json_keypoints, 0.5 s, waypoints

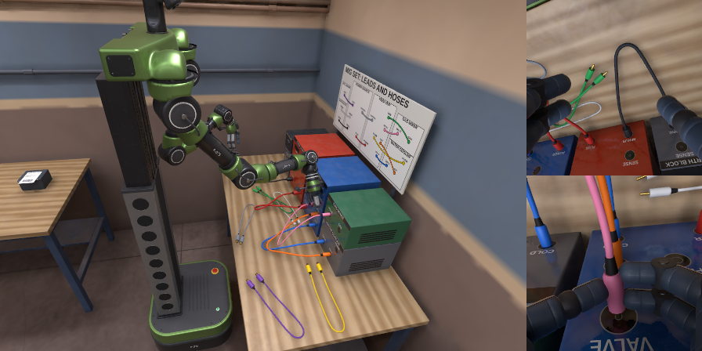R 650 -101 188, 16 0 -99, 0 100 0, 7, tips 0 -12 127, 12 12 130, -12 12 130. L 331 394 275, 19 -9 -98, 42 91 0, 70, tips 0 44 144, 12 -43 145, -12 -43 145. Base. Camera 164 -1067 1061, 19 80 -56, 98 -20 4
{"right": {"points": [630.9, -101.2, 306.9, 650.0, -114.7, 188.4, 649.8, -87.5, 188.4], "thumb": [0.0, -12.2, 126.9], "index": [11.5, 11.8, 129.8], "middle": [-11.5, 12.4, 129.6]}, "left": {"points": [308.7, 404.1, 392.2, 350.5, 434.5, 274.9, 312.2, 352.6, 274.9], "thumb": [0.0, 44.4, 143.9], "index": [11.5, -43.0, 145.2], "middle": [-11.5, -43.2, 145.0]}, "base": [0.0, 0.0, 0.000]}

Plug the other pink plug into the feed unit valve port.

{"right": {"points": [632.6, -100.7, 307.2, 649.9, -110.8, 188.4, 649.8, -90.8, 188.4], "thumb": [0.0, 1.7, 119.0], "index": [11.5, 0.0, 123.0], "middle": [-11.5, 0.2, 122.8]}, "left": {"points": [308.5, 404.0, 392.3, 350.4, 434.4, 274.9, 312.0, 352.4, 274.9], "thumb": [0.0, 44.5, 143.9], "index": [11.5, -43.1, 145.1], "middle": [-11.5, -43.3, 144.9]}, "base": [0.0, 0.3, 0.000]}
